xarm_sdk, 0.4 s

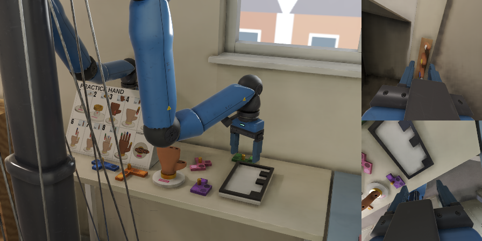R 390 -341 179, 0 0 -100, -21 -98 0, 74. L 586 314 111, -1 6 -100, 98 17 0, 38. Base. Camera -655 -769 741, 78 50 -37, 54 -84 0
right.set_servo_cartesian([390.0, -340.6, 179.3, 179.9, 0.1, -12.0])
right.set_gripper_position(670)
left.set_servo_cartesian([585.7, 314.0, 110.9, -179.9, -3.5, 100.0])
left.set_gripper_position(341)
base.move(0.0, 0.0, 0.0)

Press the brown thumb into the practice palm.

right.set_servo_cartesian([389.8, -341.0, 179.2, 179.9, 0.1, -12.0])
left.set_servo_cartesian([587.1, 315.9, 101.5, -180.1, -3.9, 99.9])
